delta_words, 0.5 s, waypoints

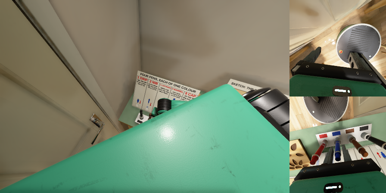R 97 756 254, -1 100 1, -92 -1 40, 29. L -295 969 -121, 0 100 0, 90 0 43, 110. Base. Head -26 60. Camera 1675, 0 87 50, 100 0 0

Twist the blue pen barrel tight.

R right 1 near 1 ccw 60 L right 0 tipaway 0 B500500500 E501500
